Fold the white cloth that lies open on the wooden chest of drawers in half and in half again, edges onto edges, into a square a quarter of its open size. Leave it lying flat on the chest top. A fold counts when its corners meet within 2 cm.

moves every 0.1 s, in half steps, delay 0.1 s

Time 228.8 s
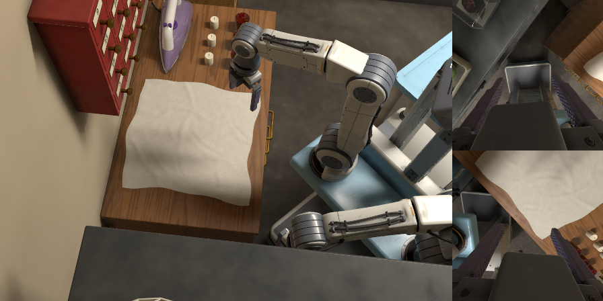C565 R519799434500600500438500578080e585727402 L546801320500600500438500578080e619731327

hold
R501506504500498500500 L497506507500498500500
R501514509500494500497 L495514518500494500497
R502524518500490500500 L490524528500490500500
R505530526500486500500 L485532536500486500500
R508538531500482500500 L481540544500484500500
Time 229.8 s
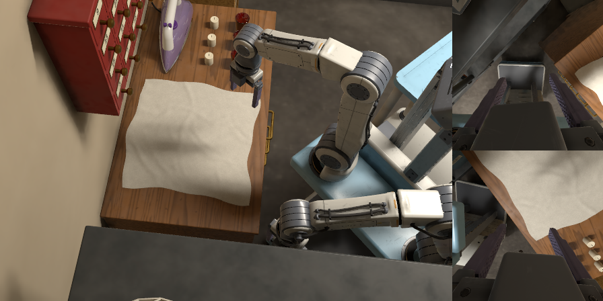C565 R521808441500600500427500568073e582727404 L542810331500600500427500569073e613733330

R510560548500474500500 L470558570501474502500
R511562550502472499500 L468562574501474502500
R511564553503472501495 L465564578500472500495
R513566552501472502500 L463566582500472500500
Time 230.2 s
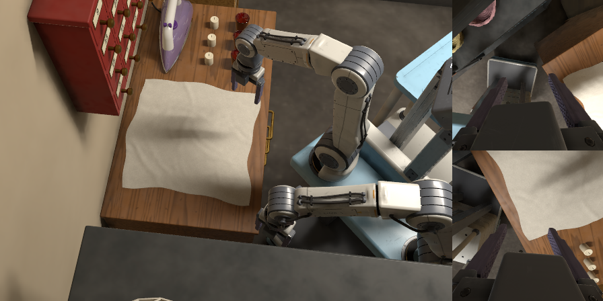C565 R522818449500600500417500557070e577728408 L536820342500600500418500557070e606736334

R513564552501472502497 L463564582500472500497
R513564549500472500500 L463564582501472502500
R514568546502472499500 L464564579501472502500
R513568544502474499500 L465564578501474502500
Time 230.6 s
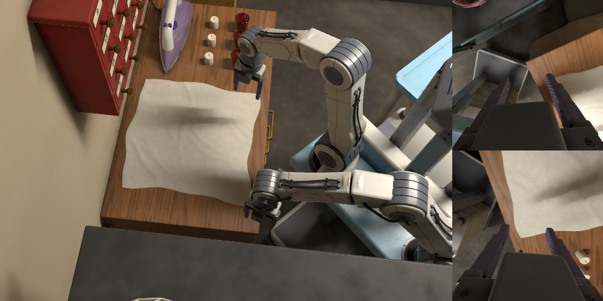C565 R525830458500600500409500542062e571729415 L530831356500600499409501542062e597743341

R510564544500474500496 L469564573501474502496
R508558541500476500500 L471558569501476502500
R508554541501476502500 L473552564501476502500
R507550536503478501500 L475546557502478499500
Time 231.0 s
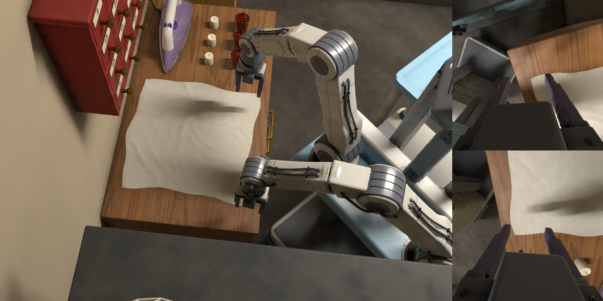C565 R526841465500600499404500527058e566732424 L524842369500600499404500527058e588751348

R508546533501480502497 L477542552502480499497
R506540527500484500500 L481538544500484500500
R503536522500488500500 L485532539501488502500
R500524514502492499500 L490522525501492502500
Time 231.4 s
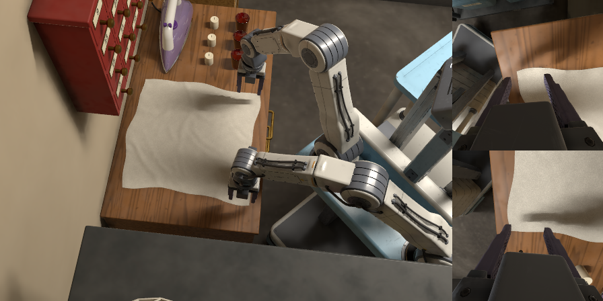C565 R528850471500600500401500515055e562736430 L520850378501600500401501515055e583759354

R500514507 L496510515
R501504502500498500500 L499504506500498500500
hold
hold
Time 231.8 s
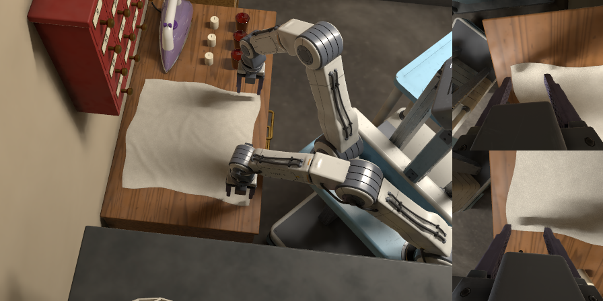C565 R528853473500600500401500511055e560737433 L518853382500600500401500511055e581762356

hold
R503508501 L501506497
R504518499 L501516497
R507528500 L501526497
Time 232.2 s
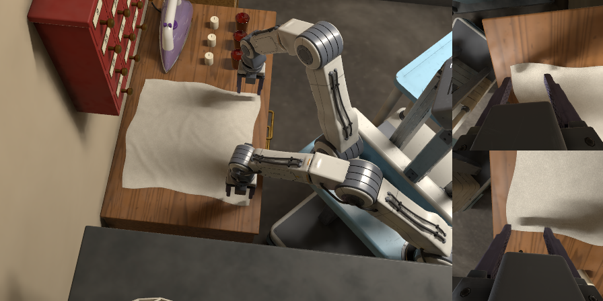C565 R528853473500600500401500511055e560737433 L518853382500600500401500511055e581762356

R507530500 L502532499
R507528500 L500532500
R506524498 L500528500
L498518501
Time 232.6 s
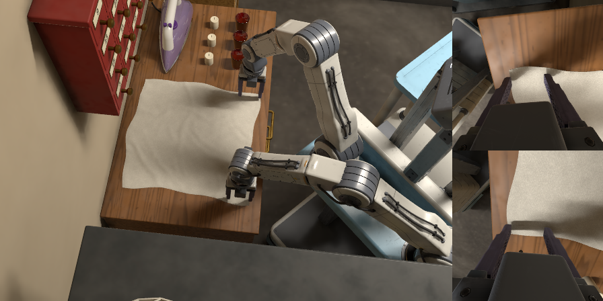C565 R529859473500600500401500511055e559739436 L519859382500600500401500511055e580764356

hold
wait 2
R500502500
L500502500
R500504500 L500506500
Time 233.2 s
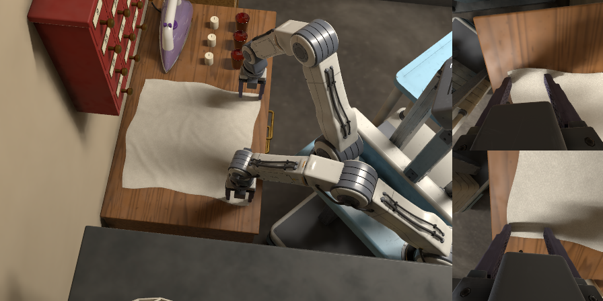C565 R529860473500600500401500511055e558740436 L518860382500600500401500511055e579765356

R500506500 L500508500
R500508500 L500508500
R500508500 L500508500
R500506500 L502510499
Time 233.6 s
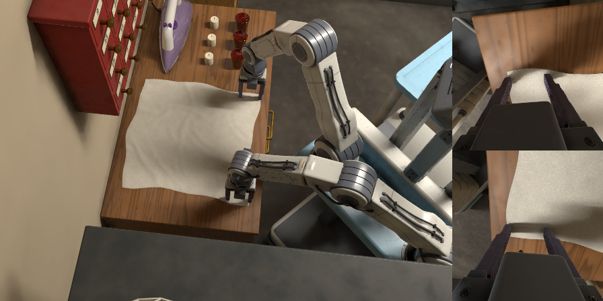C565 R529861473500600500401500511055e558740437 L518861382500600500401500511055e579765356

R500506500
L500508500
L500506500
R500506500500500500490 L500506500500500500490
R500504500500500500490 L502508499500500500490
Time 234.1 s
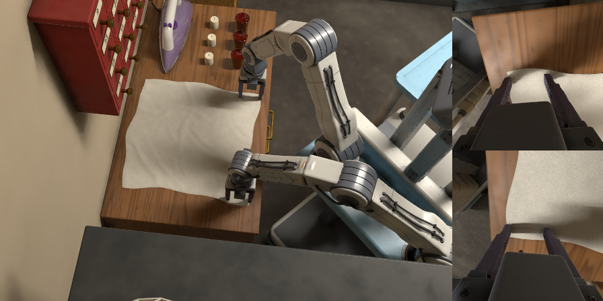C565 R529861473500600500401500511052e558740437 L518861382500600500401500511055e579765356

R502504499500500500504 L502506499500500500495
L502506499500500500505
hold
hold
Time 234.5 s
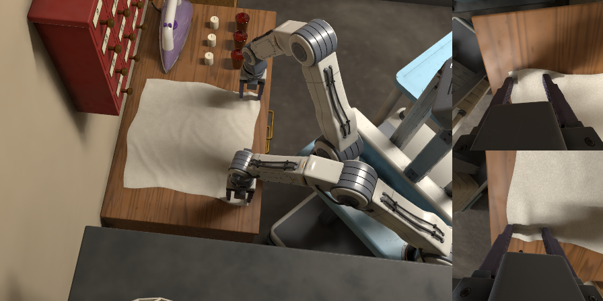C565 R529861473500600500401500511050e558740437 L518861382500600500401500511050e579765356

R500504500500500500492 L502508499500500500490
L502506499500500500490
L500506500500500500504
R500506500500500500503 L500506500500500500505
R500504500500500500497 L502508499499500498490
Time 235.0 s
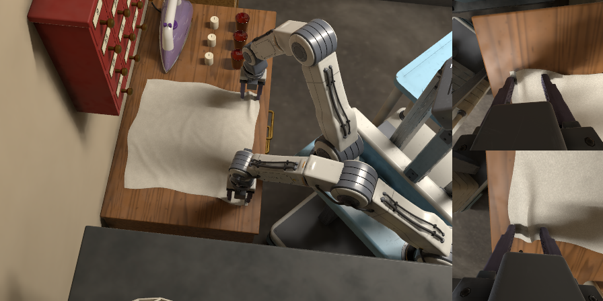C565 R529861473500600500401500511042e558740437 L518861382499600500401499511046e579765356

L500508500500500500490
L500506500500500500503
R500504500500500500492
hold
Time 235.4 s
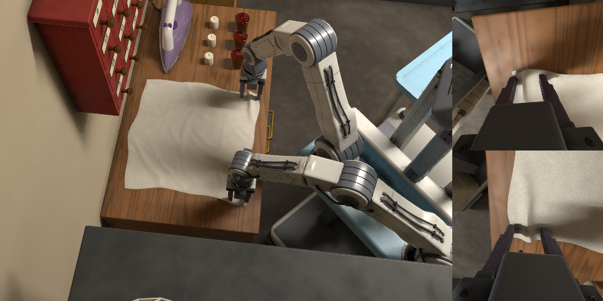C565 R529861473500600500401500511045e558740437 L518861382500600500401500511039e579765356

L502508499
R501506497500500500503
hold
R501504497500500500492 L502506499499500498492
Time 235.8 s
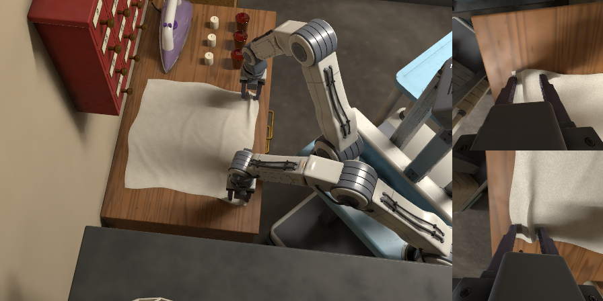C565 R529861473500600500401500511039e558740437 L518861382500600500401499511039e579765356

hold
L502508499500500500496
R500504500500500500503 L502508499500500500503
R500506500500500500497 L502506499500500500495
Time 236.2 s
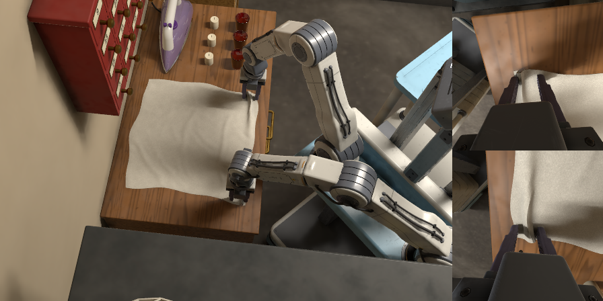C565 R529861473500600501401500511032e558740437 L518861382500600500401500511033e579765356

hold
R500504500 L502508499500500500490
hold
L500506500500500500510
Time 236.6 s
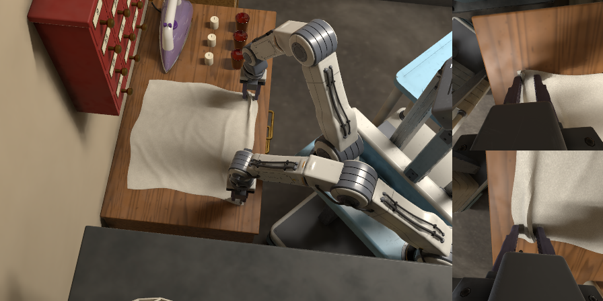C565 R529861473500600501401500511029e558740437 L518861382500600500401500511020e579765356

hold
R500506500500500500504
hold
R500504500500500500496 L502508499
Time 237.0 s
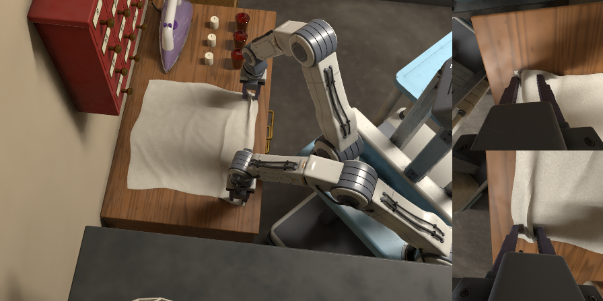C565 R529861473500600501401500511033e558740437 L518861382499600500401499511030e579765356

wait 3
L502506499
R500506500
R500506500500500500504
R500504500 L502508499
hold
hold
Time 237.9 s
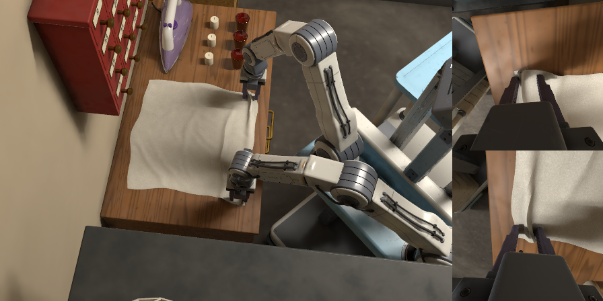C565 R529861473500600501401500511029e558740437 L518861382499600500401499511030e579765356

hold
R500506500500500500496 L502506499
hold
R500504500
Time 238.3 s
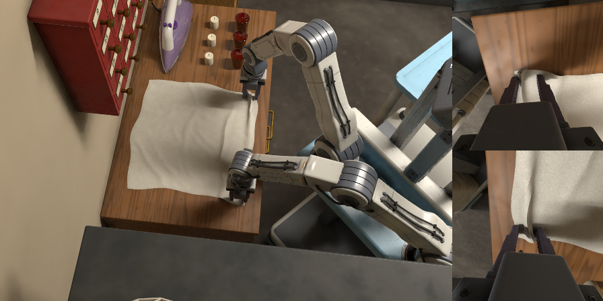C565 R529861473500600501401500511029e558740437 L518861382499600500401499511030e579765356

L502508499
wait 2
R500506500498498501504
hold
L502506499
R500504500500500500496
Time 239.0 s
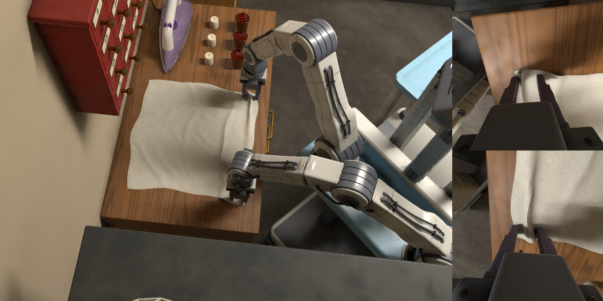C565 R529861473499600500401499511033e558740437 L518861382499600500401499511030e579765356

L502508499
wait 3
R500506500 L502506499
R500506500500500500504
R500504500 L502508499
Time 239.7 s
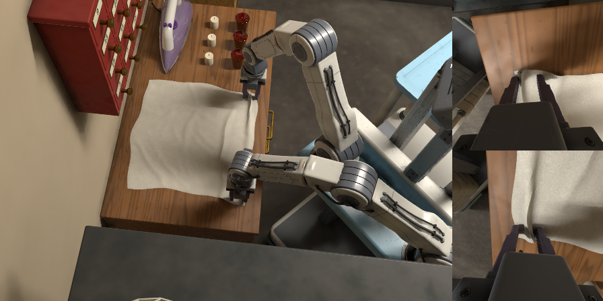C565 R529861473500600500401500511029e558740437 L518861382499600500401499511030e579765356

R499504498500500500496
hold
hold
R500506500 L502506499
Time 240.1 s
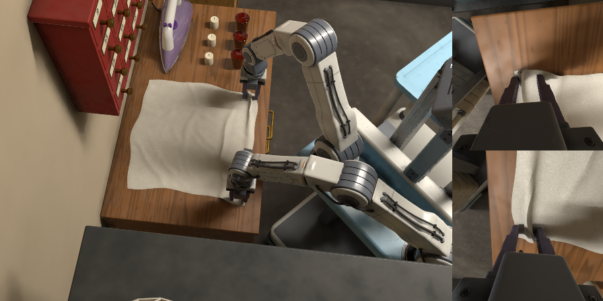C565 R529861473500600500401500511029e558740437 L518861382499600500401499511030e579765356

hold
R500504500 L502508499
hold
R500504500500500500504
hold
R500506500500500500496 L502506499
hold
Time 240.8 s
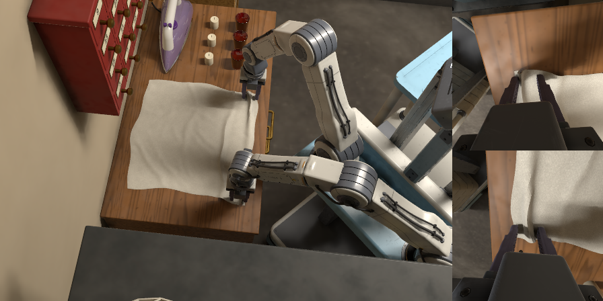C565 R529861473500600500401500511032e558740437 L518861382499600500401499511030e579765356

L502508499
R500504500
hold
R500504500500500500493 L502508499499500498490
L502506499499500498490
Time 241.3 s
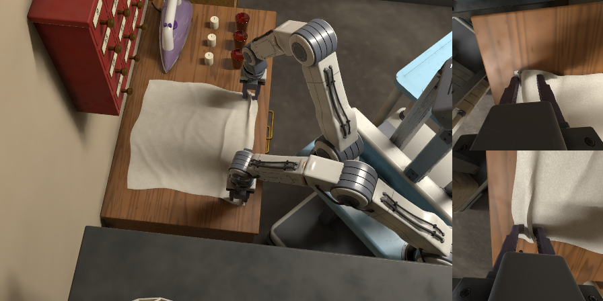C565 R529861473500600500401500511029e558740437 L518861382499600500401499511030e579765356

R499506498500500500503 L502506499500500500504
L502508499
R500504500
hold
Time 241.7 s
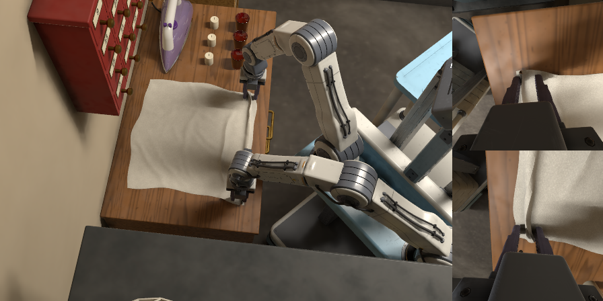C565 R529861473500600500401500511025e558740437 L518861382499600500401499511025e579765356

R502504499500500500491 L502506499499500498492
hold
R500506500 L500508500499500498503
R500506500500500500504
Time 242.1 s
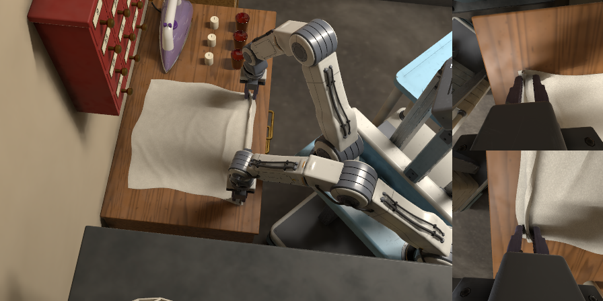C565 R529861473500600501401500511016e558740437 L518861382500600500401500511017e579765356

hold
R500504500 L502506499
R500504500499500498492 L502508499500500500490
L502508499500500500490
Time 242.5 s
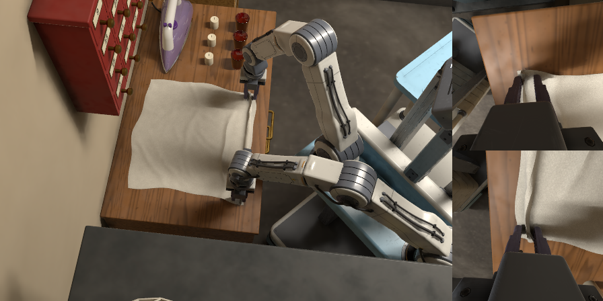C565 R529861473500600501401499511020e558740437 L518861382500600500401500511020e579765357

R500506500500500500503 L502506499
L502506499500500500505
L502508499
R502504499
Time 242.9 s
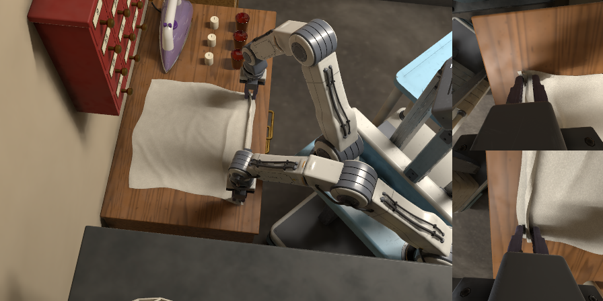C565 R529861473500600500401500511015e558740437 L518861382499600500401500511015e579765357

hold
hold
L502506499
hold
R499506498
hold
L502508499
R500504500
hold
hold
hold
R500506500
L502506499
hold
R500504500
L502508499
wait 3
R499506498
L502506499
hold
R500504500 L502508499
hold
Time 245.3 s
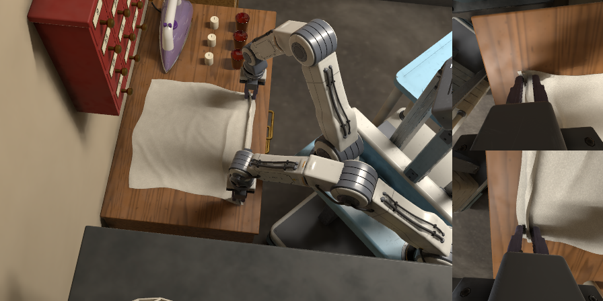C565 R529861473500600501401500511015e558740437 L518861382499600500401499511015e579765356

hold
hold
L502506499
R500506500
L502508499
hold
R500504500
hold
hold
L502506499
hold
hold
L502508499
R500506500
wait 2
R500504500
L502506499
hold
L502508499
R500506500500500500492 L502508499499500498492
R500504500500500500492 L502506499499500498492
R499504498500500500504 L502508499499500498492
hold
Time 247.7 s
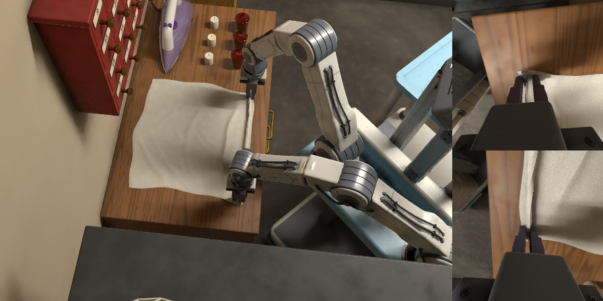C565 R529861473500600500401500511006e558740437 L518861382500600500401500511015e579765357

hold
R502506499
L502506499502500499504
hold
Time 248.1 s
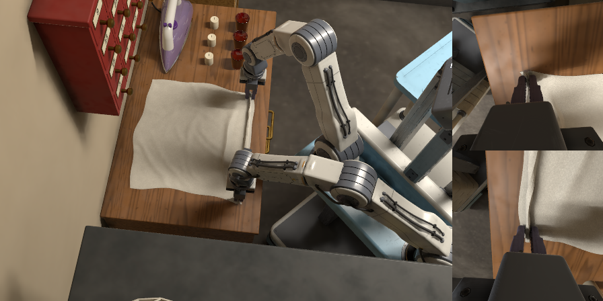C565 R529861473500600501401500511010e558740437 L518861382500600500401500511005e579765357

R502504499499500498495 L502508499500500500497
R502504499499500498495
hold
R500506500500500500505 L502506499499500498504
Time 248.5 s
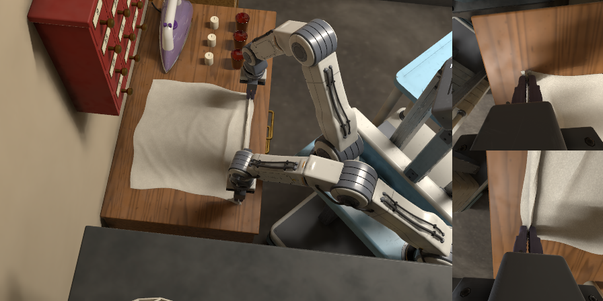C565 R529861473500600500401500511003e558740437 L518861382499600500401499511004e579765356

R500506500500500500495 L502506499499500498495
L502508499
R500504500
hold
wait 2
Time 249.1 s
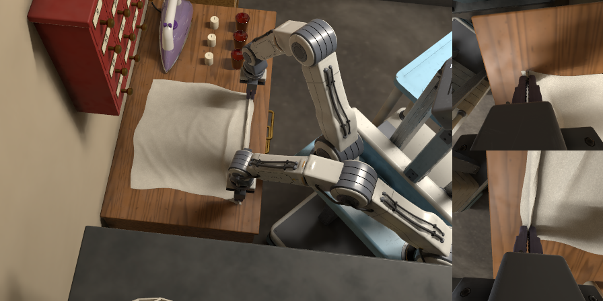C565 R529861473500600500401500511003e558740437 L518861382500600500401500511003e579765357

R499494498 L499498498501500502500
R498484497499500503500 L499486498
R498472497 L498474497501500504500
R498464497501500504500 L497462495501500504500
R496458498501500504500 L494456492500500507500
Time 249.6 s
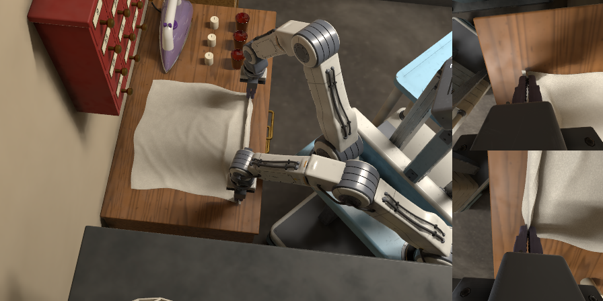C565 R529858473499600500401499511003e559739436 L518859382498600500401498511003e580764356

R494452499501500504500 L493452490500500507500
R493444497502500506500 L492446491501500509500
R491440497500500507500 L494442494501500509500
R491438497500500507500 L494438494501500509500
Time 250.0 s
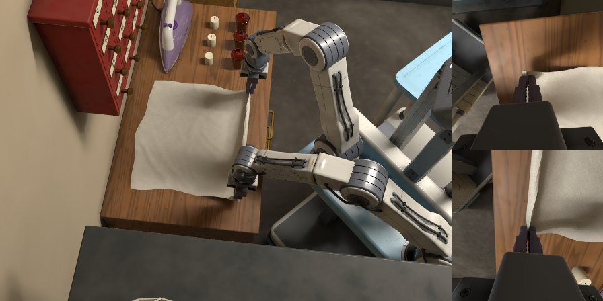C565 R528850472496600501401496511003e563736431 L517850380493600501401493511003e583759354

R491440497500500507500 L494436494501500509500
R492436496502500506500 L494434494499500510500
R493432493502500506500 L496432493501498512500
R494428492500500507500 L497428495501500512500
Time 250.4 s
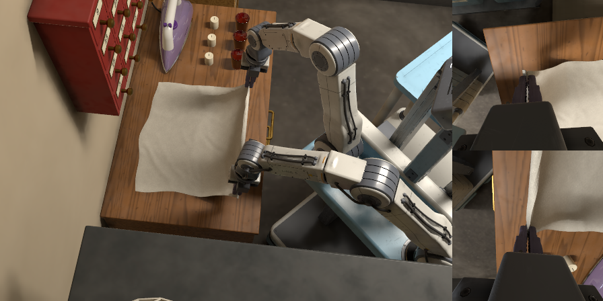C565 R527839471492600501401491511003e568732425 L516839379488599501401488511003e587753352

R496430493500500507500 L497428495501500512500
R498428494500500507500 L495428496502500511500
R499428496500500507500 L496428498502500511500
R501430494501500509500 L498428494501500512500
